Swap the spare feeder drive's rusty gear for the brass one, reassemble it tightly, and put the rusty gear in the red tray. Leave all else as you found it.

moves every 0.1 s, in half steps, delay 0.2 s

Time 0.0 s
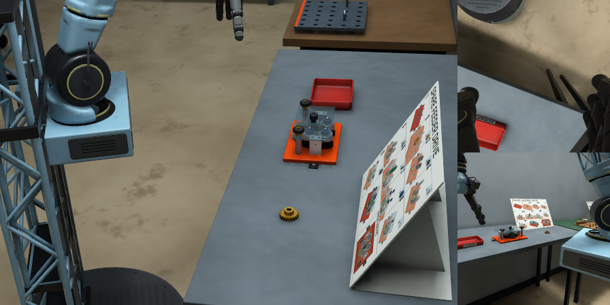C530 R496689768499600499485501599152t500408676i530590678m500590678r470590678e441560685

hold
Ri500503499r500503499
Ri500513494r500513494
Ri500520490r500520490
Ri500527483r500527483
Ri500521485r500521485
Ri500514489r500514489
Ri500507494r500507494
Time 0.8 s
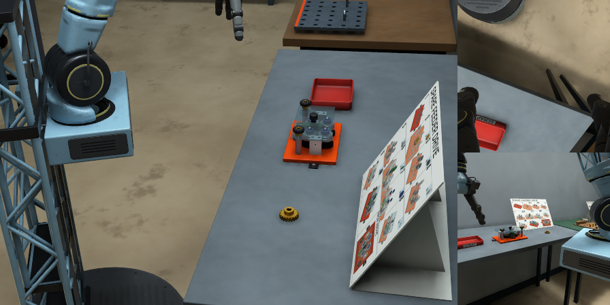C530 R495689768499600499485501599152t500407676i530615665m500590678r470615665e441560685

hold
hold
R503498491t500504500m500497500
R509494476500502500500t500507500m500493500
R517492451500514500500t500510500m500490500
R527492425500532500500t500510499m500490499
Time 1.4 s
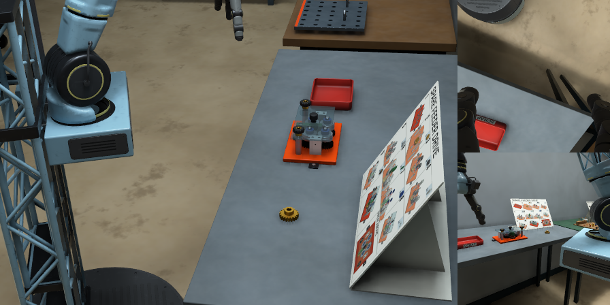C530 R496689768500600499485501599152t500408676i530625657m500589678r470625657e441560685

R534494408500556500500t500509499m500490499
R535496399500578500500t500508500m500490500
R533496402500594500500t500507500m500490500
R533496410500602500500t500506500m500489500
R530498418500604502500t500507500m500489500
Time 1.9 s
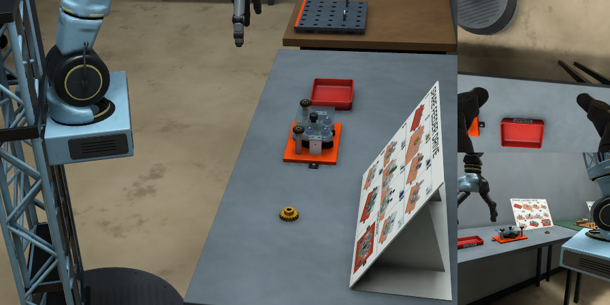C530 R503687748500600500525500597126t500423676i530625657m500573678r470625657e435556677

R525500427500602502500t500507500m500489500
R522500434498600500500t500508499m500489500
R522498436498600500500t500509499m500489500
R523498438500600500500t500509500m500489500
R521500440500600500500t500509500m500488500
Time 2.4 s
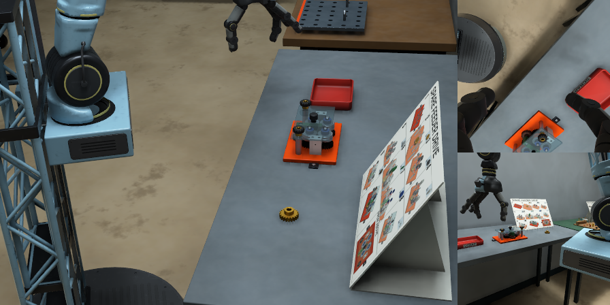C530 R510686727499600501593500536100t500433676i530625657m500556678r470625657e430554672

R519500442498598500500t500509500m500488500
R520500444498596500500t500509500m500488500
R520500444500596500500t500509500m500489500
R519498442500596500500t500510500m500495500
R521500442498596500500t500511500m500495500
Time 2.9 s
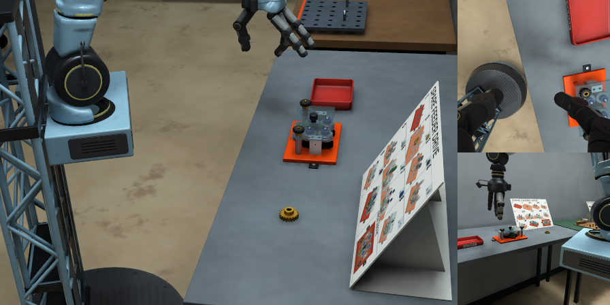C530 R516686711499600501584501446070t500445676i530625657m500539678r470625657e428554670

R522500444498598500500t500512500m500496500
R521500442500600500500t500512500
R521500438500600500500t500512500
R522502436498600500500t500509498i500498502m500484496r500498502
R524502434498600500500t500501500i500501500m500499500r500501500
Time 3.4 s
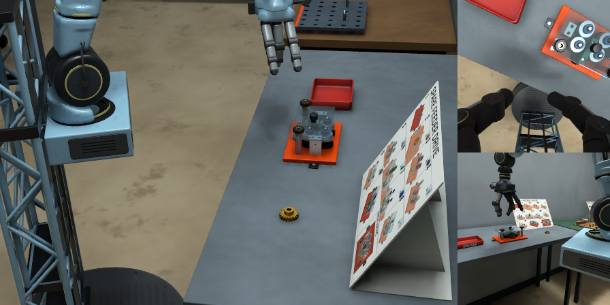C530 R521686696500600501508501400046t500460676i530625657m500530678r470625657e428554669

R526500429500602500500t500501500m500503501
R528500421500604500500t500501501
R531502412498602500500i500499500r500499500
R534504404498598500500
R533504402500580500500t500501500i500502498r500502498
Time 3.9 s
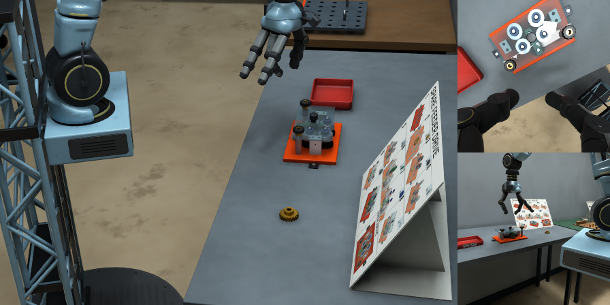C530 R527686680500600501430500428037t500467676i530625657m500527678r470625657e432554668

R534504404500558498500i500503497r500503497
R527508423498534498500i500503497r500503497
R518506447498516500500i500505496r500505496
R510506472i500505496r500505496
hold
